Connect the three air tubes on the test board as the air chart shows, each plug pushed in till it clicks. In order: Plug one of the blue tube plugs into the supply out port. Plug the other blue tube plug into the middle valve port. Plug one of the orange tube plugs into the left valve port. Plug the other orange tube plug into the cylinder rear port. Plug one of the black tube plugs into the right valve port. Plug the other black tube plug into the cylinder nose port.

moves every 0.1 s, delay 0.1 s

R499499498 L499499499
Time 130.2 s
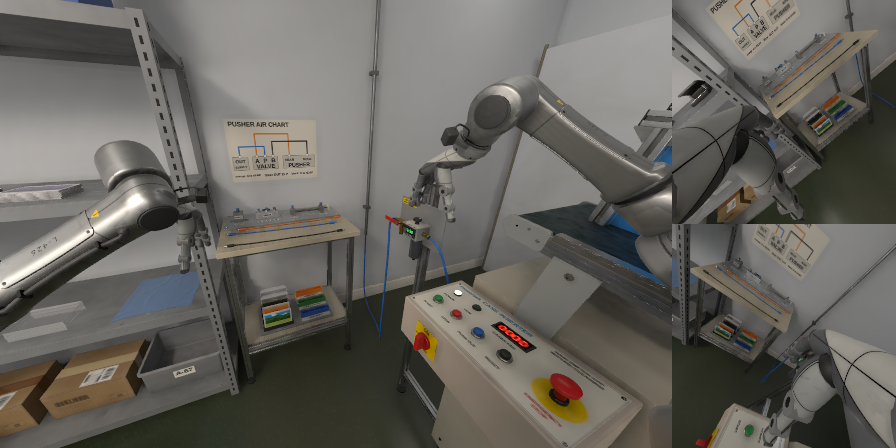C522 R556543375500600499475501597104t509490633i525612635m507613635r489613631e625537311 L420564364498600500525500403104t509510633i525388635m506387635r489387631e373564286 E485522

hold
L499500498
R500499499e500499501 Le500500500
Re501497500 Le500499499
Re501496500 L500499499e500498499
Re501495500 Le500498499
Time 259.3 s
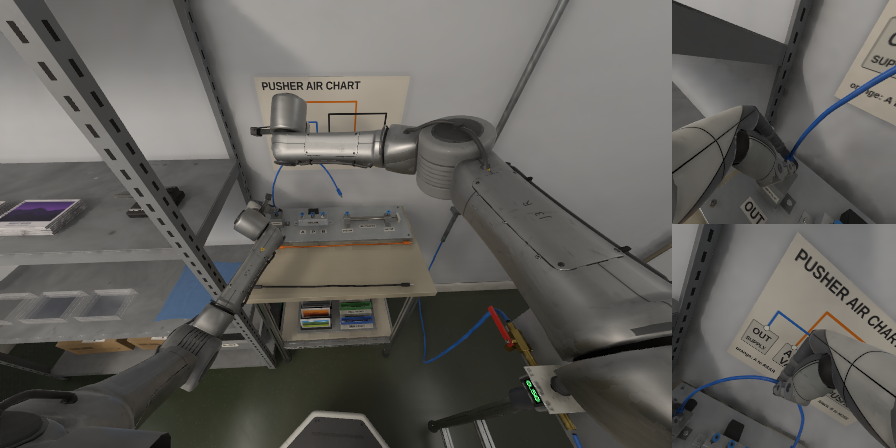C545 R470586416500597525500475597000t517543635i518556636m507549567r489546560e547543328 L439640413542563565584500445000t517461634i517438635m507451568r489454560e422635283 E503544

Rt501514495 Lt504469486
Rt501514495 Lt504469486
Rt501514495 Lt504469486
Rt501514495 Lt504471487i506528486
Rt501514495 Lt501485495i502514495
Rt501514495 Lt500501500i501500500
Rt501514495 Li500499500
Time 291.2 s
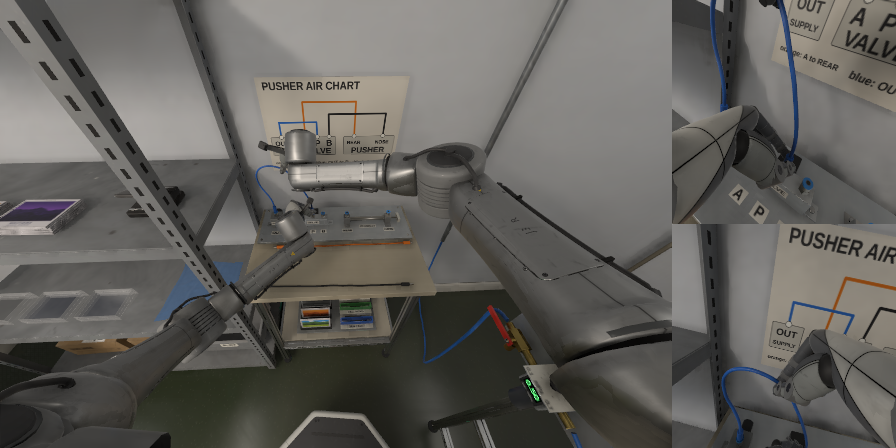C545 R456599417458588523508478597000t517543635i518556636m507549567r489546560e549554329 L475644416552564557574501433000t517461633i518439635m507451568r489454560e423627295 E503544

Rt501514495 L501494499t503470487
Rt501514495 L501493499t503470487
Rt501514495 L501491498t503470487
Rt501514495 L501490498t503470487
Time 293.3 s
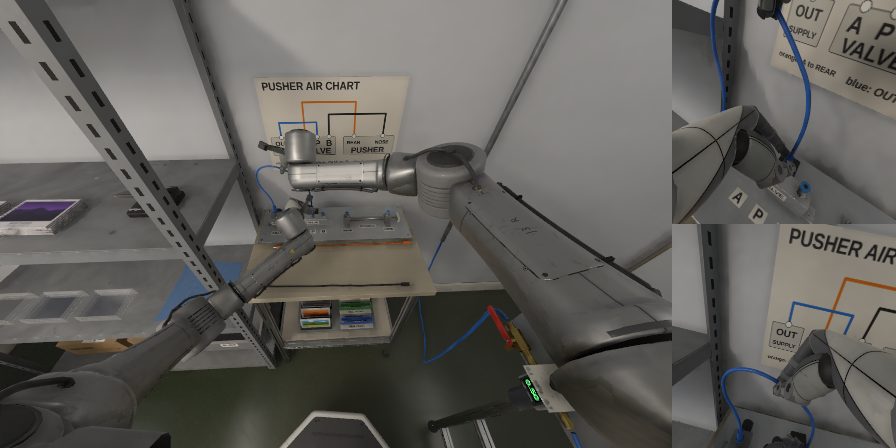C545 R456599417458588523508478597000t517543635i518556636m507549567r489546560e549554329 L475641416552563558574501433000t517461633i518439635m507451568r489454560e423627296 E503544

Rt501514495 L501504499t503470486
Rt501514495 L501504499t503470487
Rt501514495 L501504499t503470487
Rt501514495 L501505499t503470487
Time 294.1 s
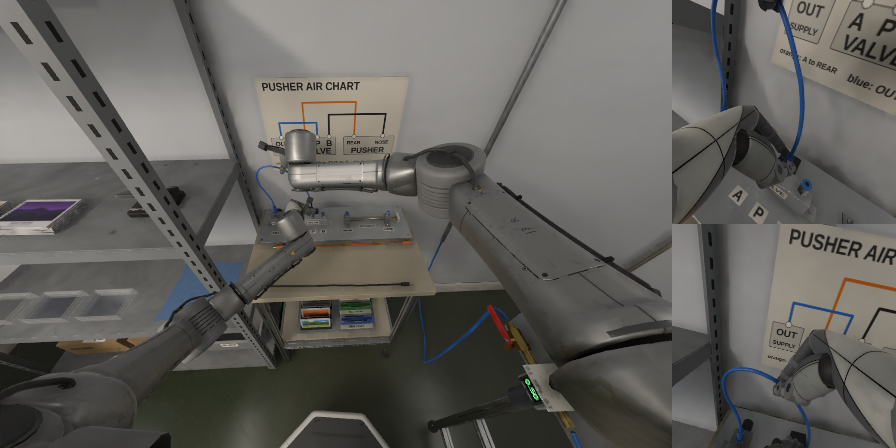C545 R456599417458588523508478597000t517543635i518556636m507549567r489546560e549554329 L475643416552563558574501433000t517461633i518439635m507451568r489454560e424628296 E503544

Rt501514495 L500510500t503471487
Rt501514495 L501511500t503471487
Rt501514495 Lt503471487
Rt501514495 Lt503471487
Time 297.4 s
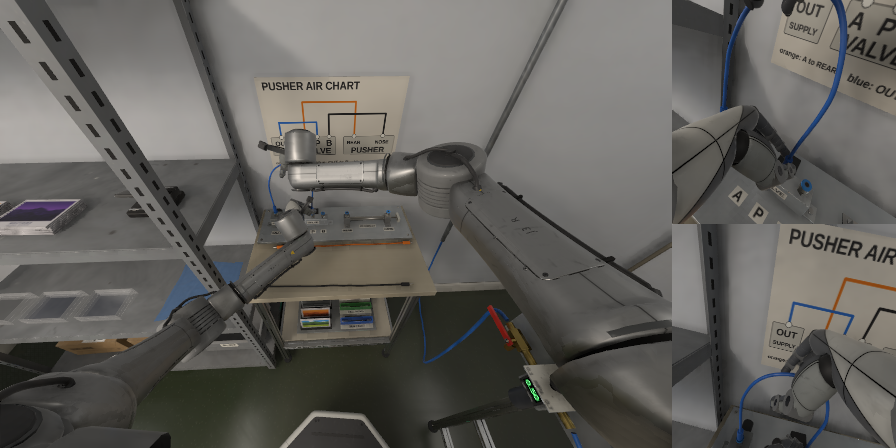C545 R456599417458588523508478597021t514524634i516577636m507547580r489544570e550554329 L475643416552563558574501433004t516464633i518436636m507451568r489454560e423627296 E503544

Lt498510501i498488500m500502505r500501506
Li499490500m500501508r500501506
Li499495500m500500505r500501506
Lt500501500m500500503r500501505
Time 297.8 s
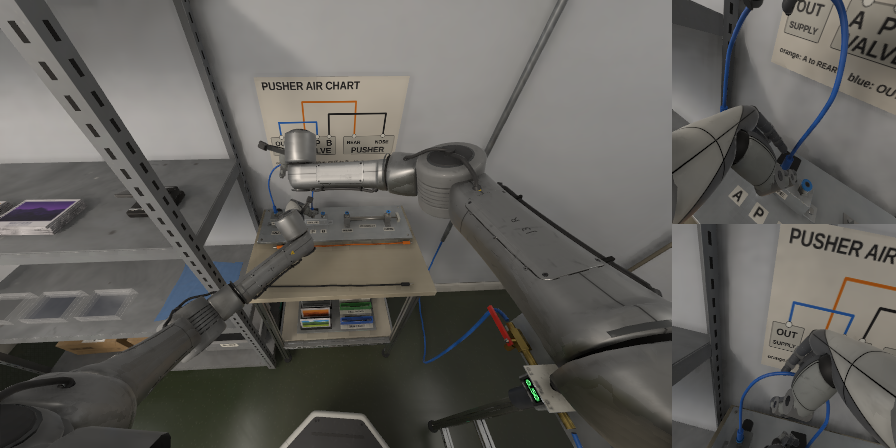C545 R456599417458588523508478597022t514524634i516577635m507547580r489544571e550554329 L475643416552563558574501433018t515473634i516425635m507453574r489455566e423627296 E503544

Lm500500502r500501504
Lm500500502r500501502
Lm500500502
Lm499500502
Lm499500502
R502494498 L499498498m500500502
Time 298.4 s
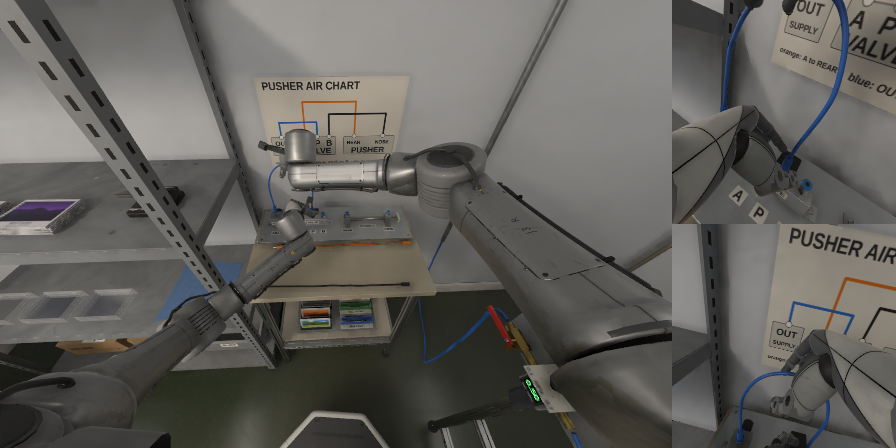C545 R456599417458588523508478597022t514524634i516577635m507547580r489544571e549554329 L475643416552563558574501433019t515474634i516425635m507453578r489457571e423627296 E503544

R504490498 L498498497m500500502
R506485497 L496497495
R507482496 L495496494
R509480494e509485500 L494495492
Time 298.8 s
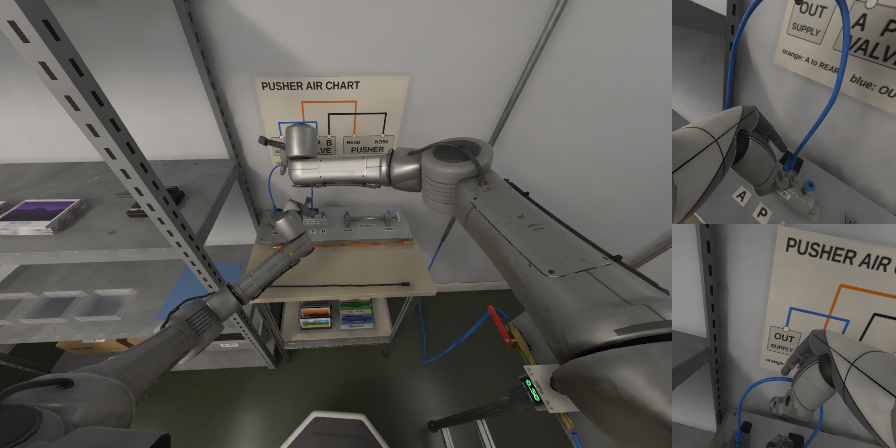C545 R457595416458588523508478597022t514524634i516577635m507547580r489544571e551552329 L473643414552563557574500433019t515474634i516424635m507453580r489457571e422627295 E503544

R510480493 L493494489
R512483490 L492494487
R513487487 L492493486
R515489482 L493491484e487502493
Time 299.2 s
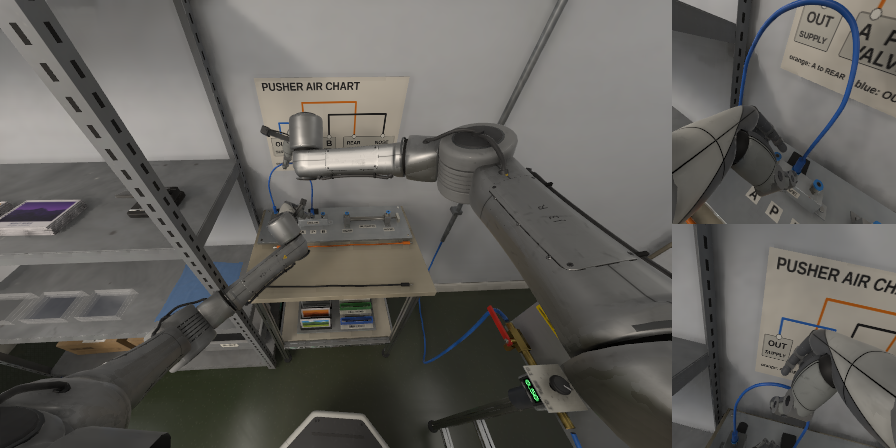C545 R461589414458588523508478597022t514524634i516577635m507547580r489544571e557546329 L470642411552563558574501433019t515474634i516424635m507453580r489457571e418629292 E503544

R515492476 L493491482
R514495472 L494491482
R513496471e522496498 L494491483
R510498475 L495493486
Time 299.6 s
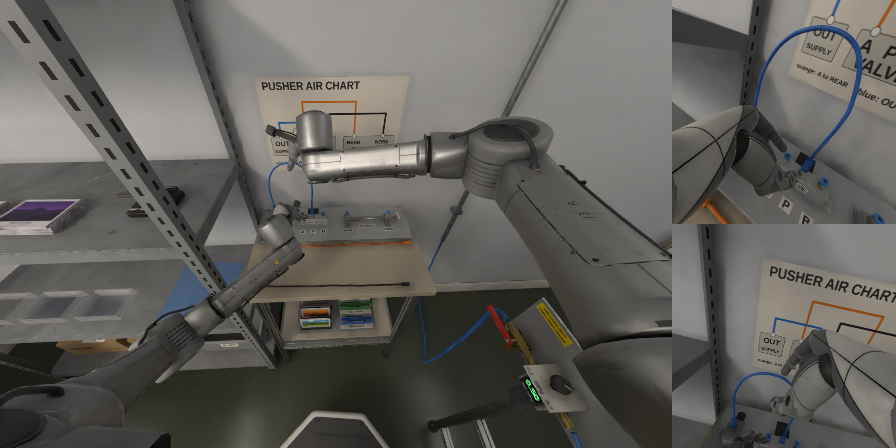C545 R467585404458588524508478597022t514524634i516577635m507547580r489544571e567544329 L467637403552563558574501433018t515474634i516424635m507453580r489457571e413630287 E503544

R508499481 L497494490
R505500490 L499497494
R502500496
hold
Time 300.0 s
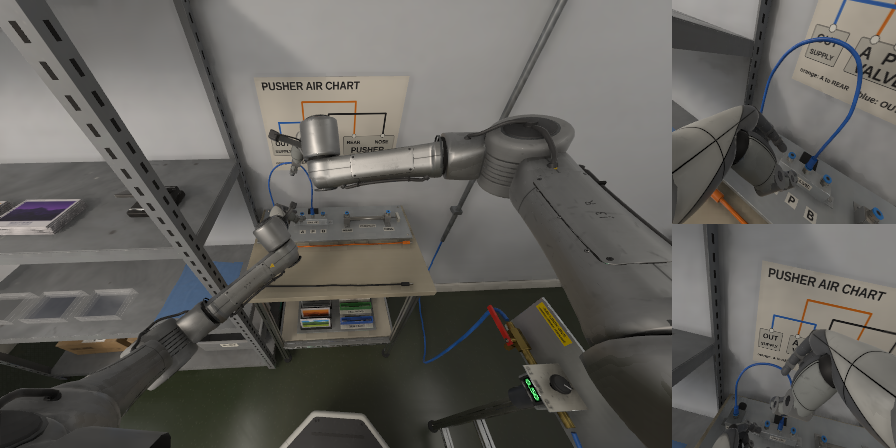C545 R469585398458588523508478597022t514524634i516577635m507547580r489544571e573543329 L465636400552563558574501433018t515474634i516424635m507453580r489457571e410630285 E503544

hold
hold
hold
L501498499
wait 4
L500500499500501503500
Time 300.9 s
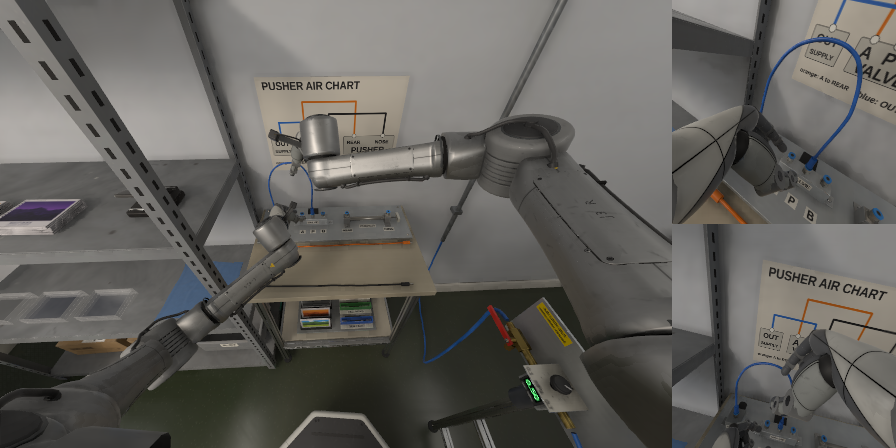C545 R469585398458588523508478597022t514524634i516577635m507547580r489544571e573543328 L465636400552563557574501433018t515474634i516424635m507453580r489457571e410630285 E503544

L498502498499502509500e503499503
L496505496497504515500e507501502
L495509494495506520500e510503501
L493511493493508525500e512503502
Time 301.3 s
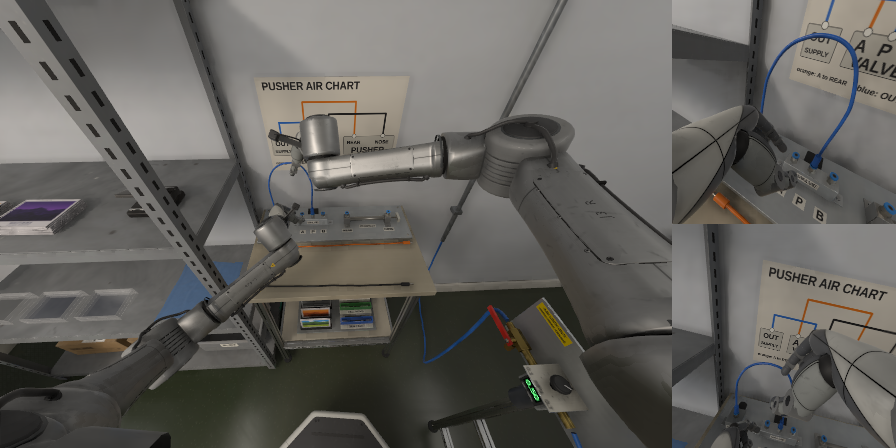C545 R469585398458588523508478597022t514524634i516577635m507547580r489544571e573543328 L464637399546570555571508430018t515474634i516424635m507453580r489457571e411631285 E503544

L491513491491510528500e514504502
L489513489489511530500e515504502
L488514486486512532500e516504502
L486513485485514532500e516503502
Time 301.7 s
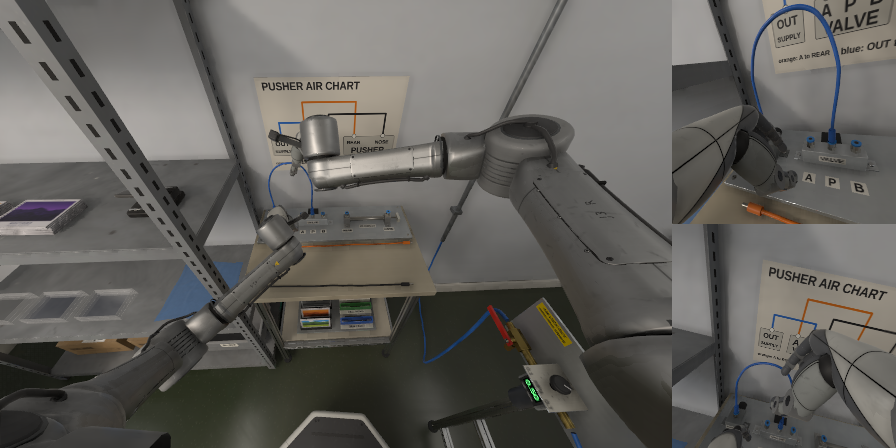C545 R469585398458588523508478597022t514524634i516577635m507547580r489544571e573543328 L460644396520590540554523419018t515474634i516424635m507453580r489457571e416633284 E503544

L487513483484515530500e516504501
L487511483484514527500e515503502
L490508484484514524500e514503502
L491505486486512520500e512501503
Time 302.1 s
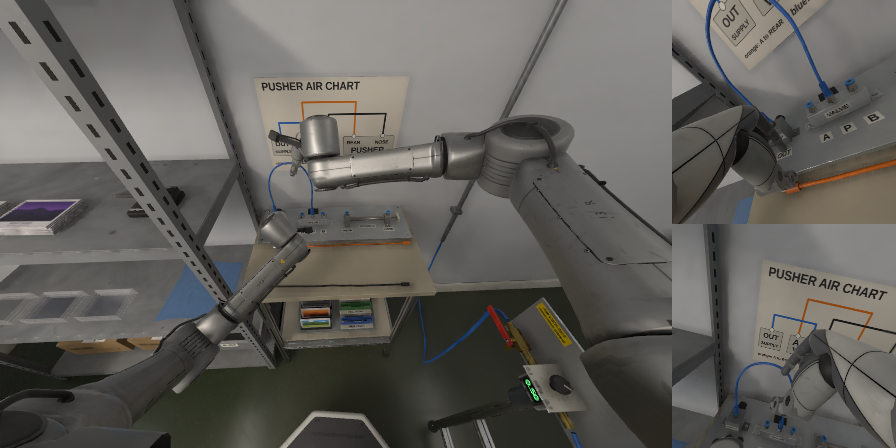C545 R469585398458588523508478597022t514524634i516577635m507547580r489544571e573543329 L453650389485597518526521406018t515474634i516424635m507453580r489457571e421635284 E503544

L493504488489510515500e510501502
L496502491492507510500
L498501494495504505500e505500503
hold
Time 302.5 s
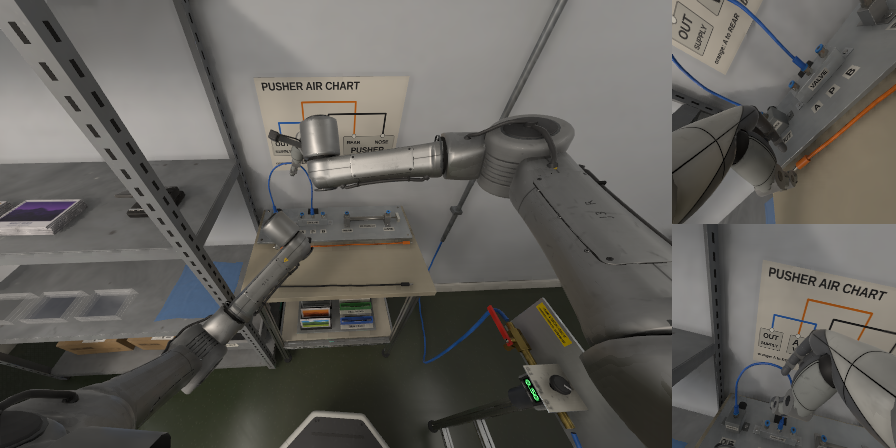C545 R469585398458588523508478597022t514524634i516577635m507547580r489544571e573543328 L450652384465593505507509401018t515474634i516424635m507453580r489457571e424635284 E503544

hold
hold
R503503498
R506508497
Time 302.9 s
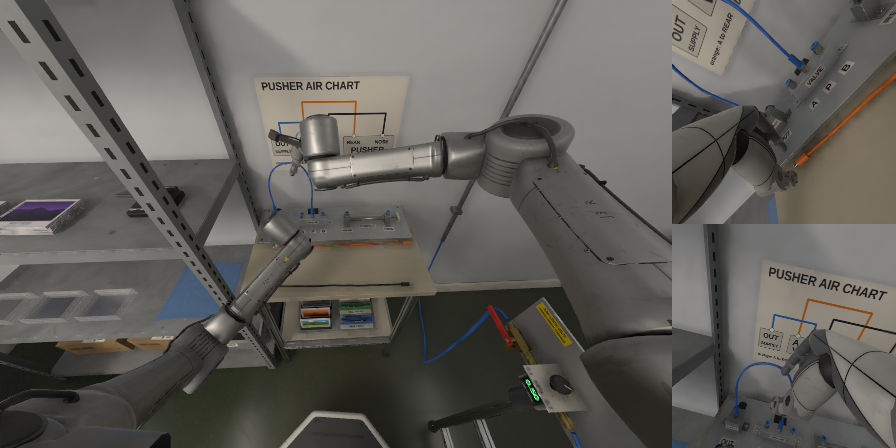C545 R469585398458588523508478597022t514524634i516577635m507547580r489544571e573543328 L450652384464593504506507400018t515474634i516424635m507453580r489457571e425636284 E503544

R509513496
R512516496e510510499
R514521495500499499500
R514523494
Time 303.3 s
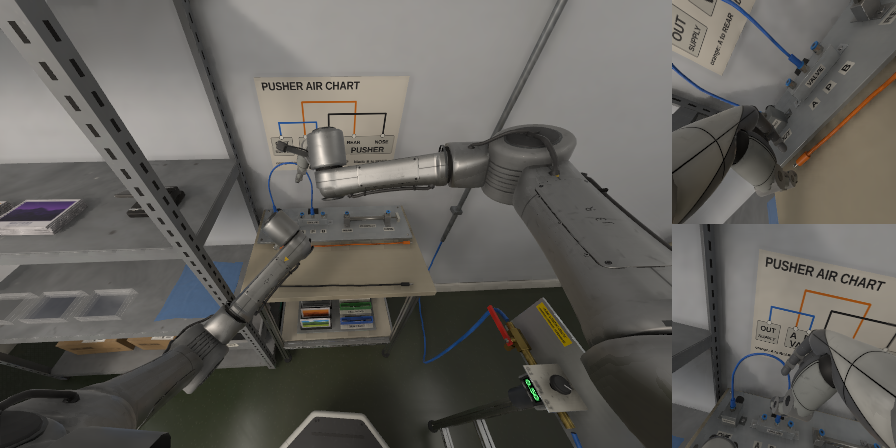C545 R473591397459588523508478597022t514524634i516577635m507547580r489544571e576546328 L450652384464593504506507400018t515474634i516424635m507453580r489457571e425636284 E503544

R516527494
R519529494e514520497
R520532493500500499500
R521533493
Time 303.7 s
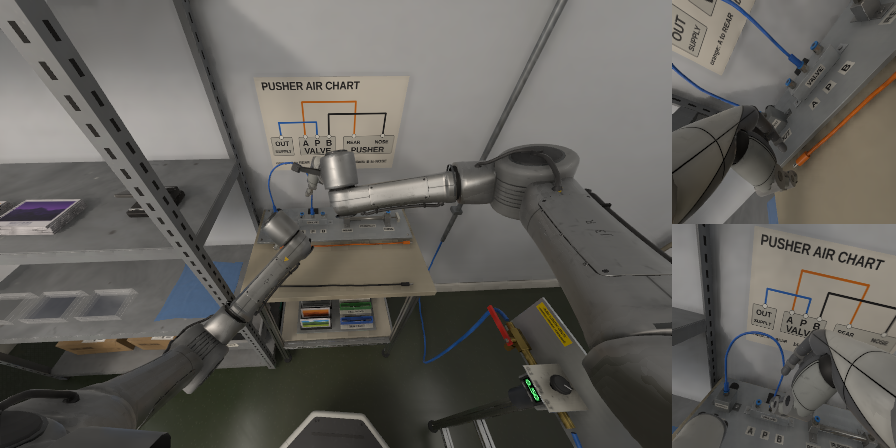C545 R480603395459588523507478597022t514524634i516577635m507547580r489544571e582553327 L449652384464593504506507400018t515474634i516424635m507453580r489457571e425635284 E503544

R521534493e516524493
R521536493
R522537493500500499500
R523537493e514524491
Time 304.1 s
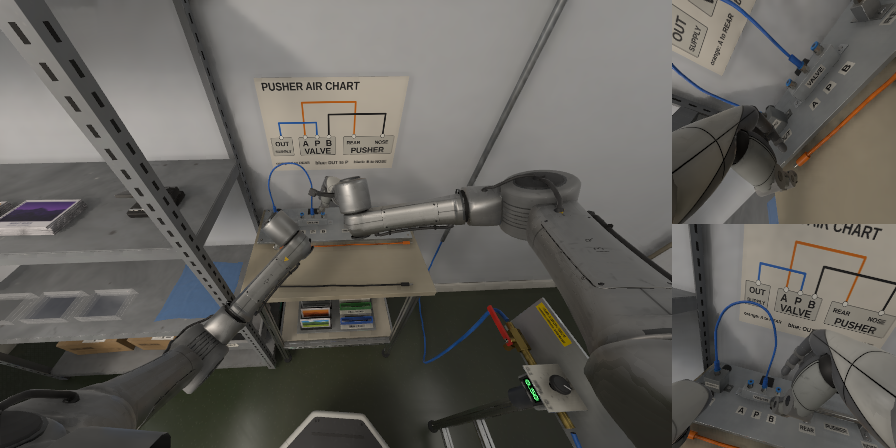C545 R489619392460589523507478597022t514524634i516577635m507547581r489544571e589563324 L449652384464593504506507400018t515474634i516424635m507453580r489457571e425636284 E503544

R521535493500499499500
R520534493
R520532494e512522489
R519530495
